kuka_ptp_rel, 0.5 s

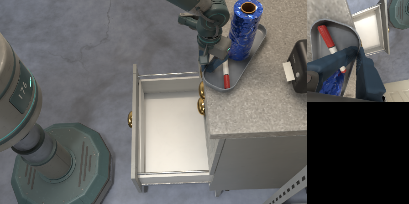R joints -6 70 63 -1 47 -49, 731 78 885, 1 -1 -100, -82 57 -1, 2. Torso joints 330. Camera 618 -502 1721, -6 48 -87, 100 -2 -8

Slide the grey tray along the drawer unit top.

PTP_REL {A1 -0.95, A2 -0.60, A3 1.42, A4 -0.59, A5 -0.43, A6 6.12}
GRIP(17.3)
